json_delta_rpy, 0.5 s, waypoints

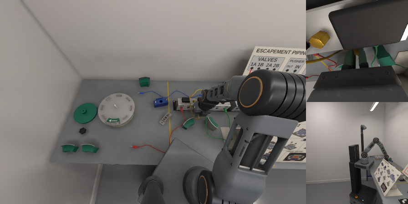R 410 149 56, -1 0 -100, 56 -83 0, 12. Base. Head 35 60. Camera -5 205 734, 41 29 -87, 57 -82 0

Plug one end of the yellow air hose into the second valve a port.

{"arm": {"position": {"x": 11.1, "y": 7.8, "z": -0.2}, "grip": 0.00}, "base": {"forward": 0.1, "left": 0.0, "turn_left": 0.0}}
